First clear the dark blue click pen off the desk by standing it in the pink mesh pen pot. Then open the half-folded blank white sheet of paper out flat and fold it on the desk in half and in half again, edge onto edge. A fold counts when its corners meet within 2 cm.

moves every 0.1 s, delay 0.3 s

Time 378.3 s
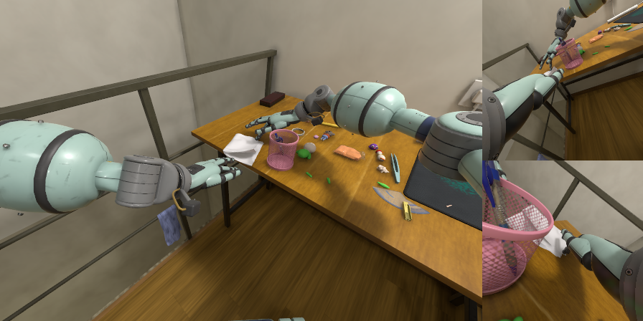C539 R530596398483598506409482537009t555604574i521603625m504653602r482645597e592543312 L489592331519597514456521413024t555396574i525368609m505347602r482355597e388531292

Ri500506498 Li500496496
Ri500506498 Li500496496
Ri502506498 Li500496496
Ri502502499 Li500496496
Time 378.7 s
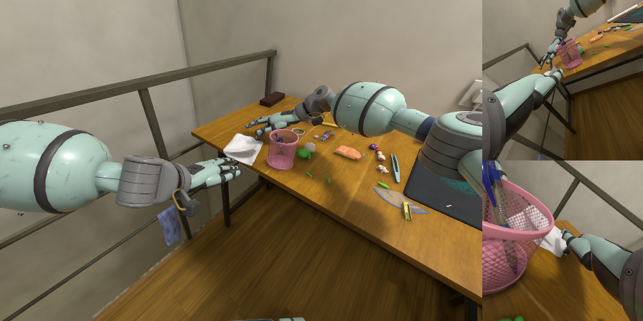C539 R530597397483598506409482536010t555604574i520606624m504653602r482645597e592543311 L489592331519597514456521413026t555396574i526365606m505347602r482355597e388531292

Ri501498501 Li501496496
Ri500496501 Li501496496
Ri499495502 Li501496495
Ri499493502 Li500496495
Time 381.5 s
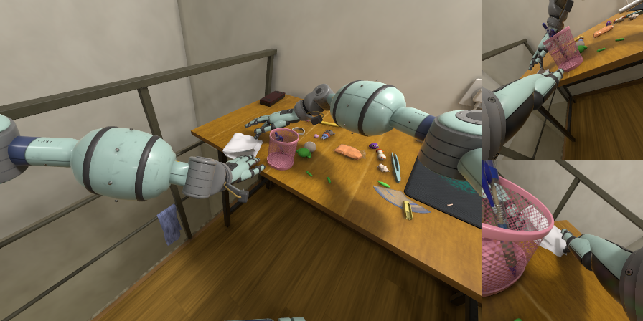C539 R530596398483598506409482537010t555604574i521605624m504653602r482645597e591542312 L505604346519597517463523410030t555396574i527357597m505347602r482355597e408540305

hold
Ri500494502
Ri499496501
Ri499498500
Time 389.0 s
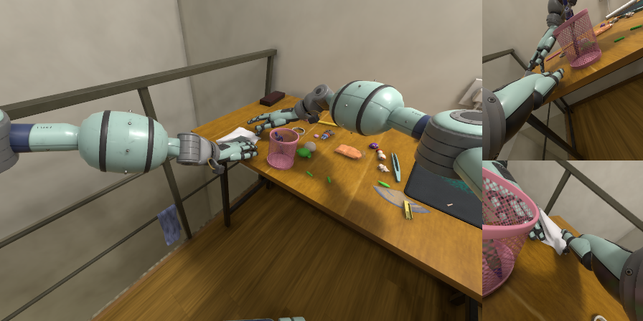C539 R531596402483598508413481545010t555604574i521605625m504653602r482645597e590542312 L501605369522596515442526423030t555396574i527357597m505345600r482354596e407535305

R505503496i500501500
R506503496500499498500i503503499
R506502495i505504499
R505502495i507503499
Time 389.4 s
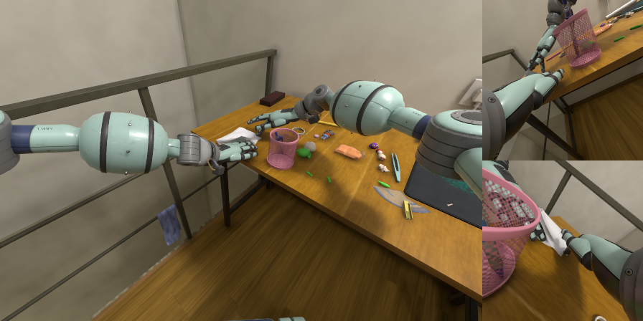C538 R531596402483598508412481544010t555604574i519605624m504653602r482645597e591542312 L501605369523596516442526423031t555396574i527357597m505345599r482353595e407536305

R505501495499499499500i507502499
R505501494499498499500i504498501
R505501494i500495502
R504501495500499499500i495494502
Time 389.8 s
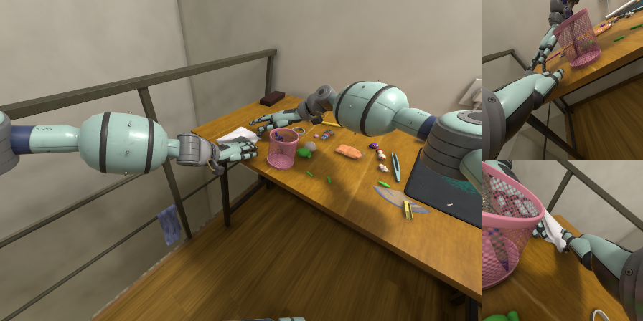C539 R533596401484598508412482543013t555604574i525610623m504653602r482645597e592542311 L501605369523596516442526423031t555396574i527357597m505345599r483353595e407536305

R503501496i492489503
R503501496500499499500i492488504
Ri493492502
Ri497494502
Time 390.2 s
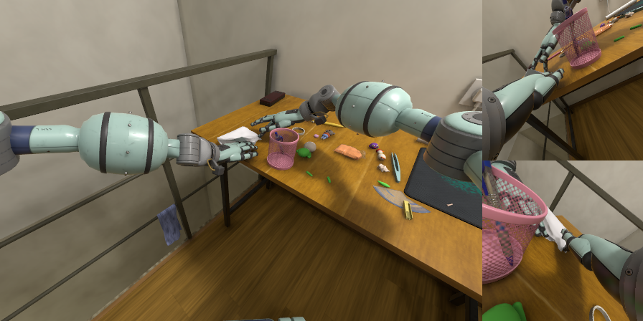C539 R535596400484598508411482542011t555604574i521608623m504653602r482645597e594542311 L501605369523596516442526423031t555396574i527357597m505345599r483353595e407536305

Ri502494502
Ri507494502
Ri507495502
Ri507494502
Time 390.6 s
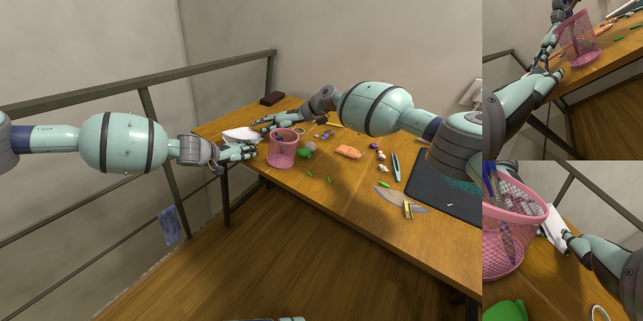C538 R535596400484598508411482541010t555604574i516605624m504653602r482645597e594542311 L501605369523596516442526423031t555396574i527357597m505344599r482353595e407536305

Ri506494502
R500503497
Ri501494502
Ri497495502
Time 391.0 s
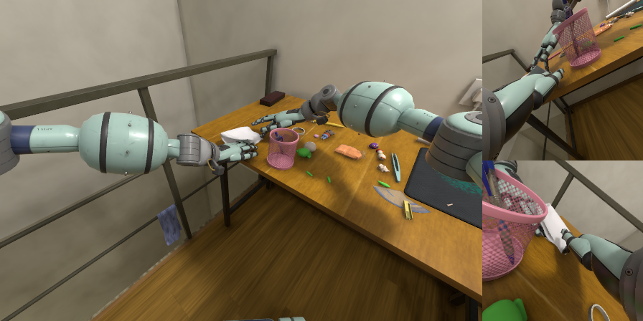C539 R535596400483598508411481542010t555604574i524604625m504653602r482645597e594542311 L501605369523596516442526423031t555396574i527357597m505344599r482353595e407536305

R499503497i493495501
Ri493498500
R499504499i493502499
R498504500499501498500i495506497
R496503501499502499500i498506498
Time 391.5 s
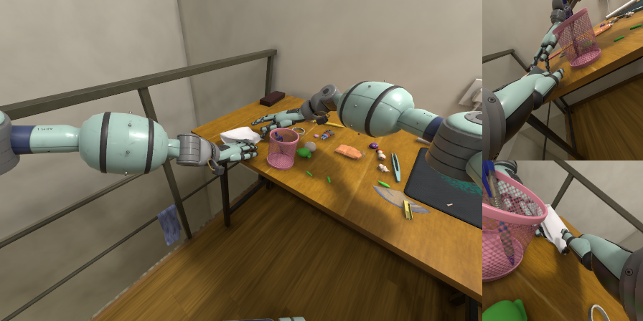C538 R535596400483598508411481541008t555604574i521602625m504653602r482645597e594542311 L501605369523596516442526423031t555396574i527357597m505344599r482353595e407536305

R494502501500502499500i504506498
R494501500500502499500i508506498
R495500500i508504499
R495500500500501499500i508500500
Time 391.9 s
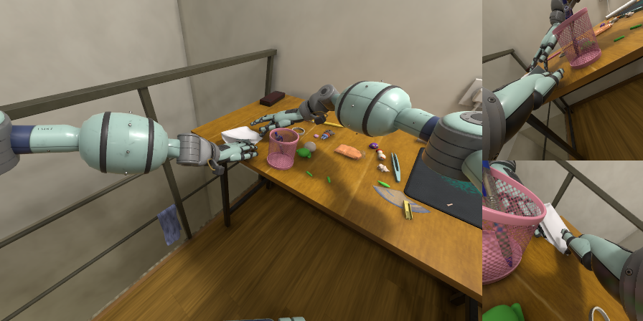C539 R534596401483598508411482543011t555604574i516606624m504653602r482645597e592543311 L501605369523596516442526423031t555396574i527357597m505344599r482353595e407536305

R496500499i506498501
R497500498i503494502
Ri498493503
Ri494494502
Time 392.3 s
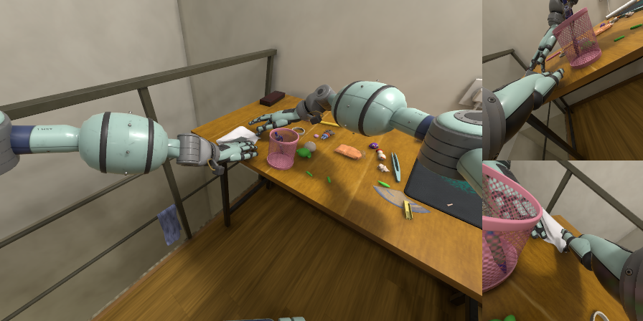C539 R532596402484598508412482544012t555604574i524610623m504653602r482645597e591542312 L501605369522596516442526423031t555396574i527357597m505344599r483353595e407536305

Ri493495502
Ri493494501
Ri494493502
Ri497496501
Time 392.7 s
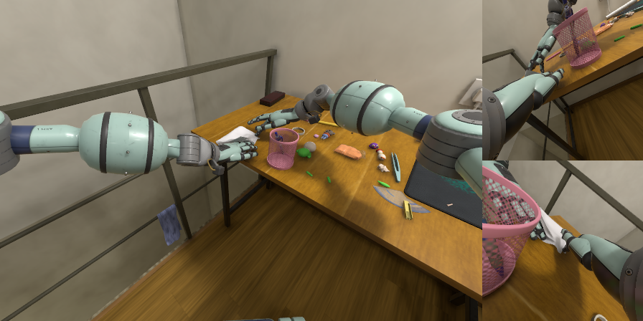C539 R531596402484598508412482544011t555604574i522607624m504653602r482645597e591542312 L501605369522596516442526423031t555396574i527357597m505344599r482353595e407536305

R502502498i501498501
Ri506500500
Ri507501500
Ri507502500 L500503497
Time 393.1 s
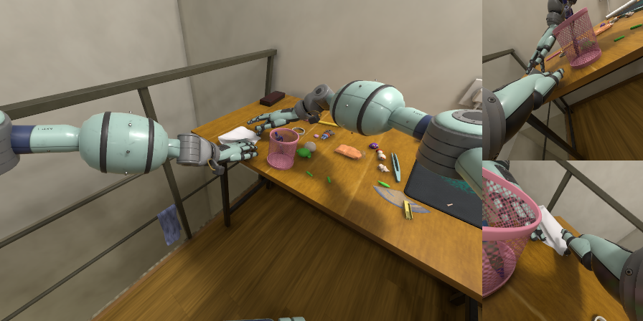C539 R531596402484598508412482544010t555604574i516604624m504653602r482645597e591542312 L501605369522596516442526423031t555396574i527357597m505344599r482353595e407536305

Ri508503499 L500501497
Ri506503499 L500498497
Ri503501499 L500496497
Ri497499501 L500494497e509489503
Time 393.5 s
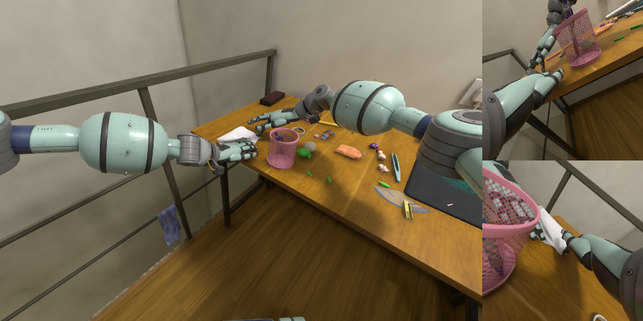C539 R531596402484598509412482545011t555604574i523606624m504653602r482645597e591542312 L501605369522596516442526423031t555396574i527357597m505344599r482353595e407535305

Ri492495502 L500493498
L500494498
Ri493495502 L500496498
Ri495494502
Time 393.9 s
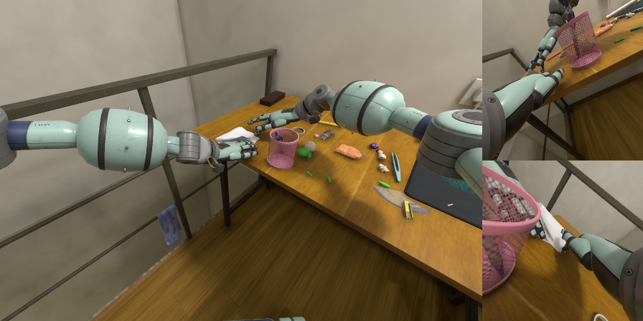C539 R531596402484598508412482544012t555604574i525609623m504653602r482645597e591542312 L501603368522596514442525422030t555396574i527357597m505346601r482355597e408532305

Ri497494502
Ri502493502
Ri506494502
Ri507494502
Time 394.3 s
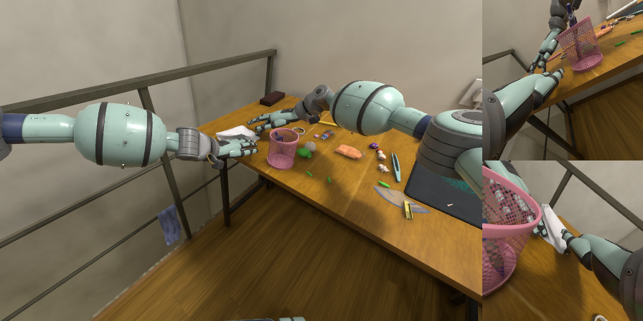C539 R531596402484598508412482544011t555604574i517606624m504653602r482645597e591542312 L501602368522597514442524422030t555396574i527357597m505346602r482355597e408531305

Ri507494502
Ri506494502
hold
Ri500494502 L501501498
